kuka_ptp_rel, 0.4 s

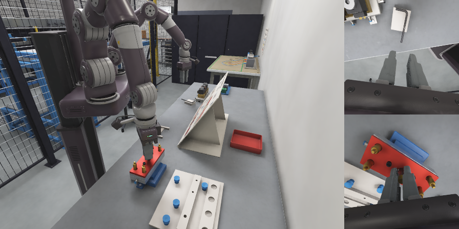R joints 52 5 47 110 -1 18 -64, 231 -407 945, 0 0 -100, -23 97 0, 11. L joints 6 28 19 89 0 43 123, 486 233 1011, 0 0 -100, -78 -63 0, 24. Torso joints 763. Base. Camera 247 -892 1353, 13 88 -47, 99 -14 0

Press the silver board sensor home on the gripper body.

R: PTP_REL {A1 -0.12, A2 0.03, A3 -0.03, A4 -0.03, A5 -0.02, A6 0.05, A7 0.14}
R: GRIP(28.9)
